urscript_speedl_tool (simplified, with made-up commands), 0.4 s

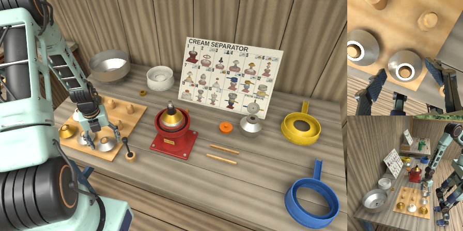R -340 786 593, 0 100 0, 96 0 30, 94. Base. Camera 815, -5 73 68, 100 7 0

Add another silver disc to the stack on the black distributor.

speedl(in_tool([0.000, 0.003, 0.005, 0.00, 0.00, 0.00]), a=5)
rq_move(82)
set_base([0.000, 0.000, 0.000])
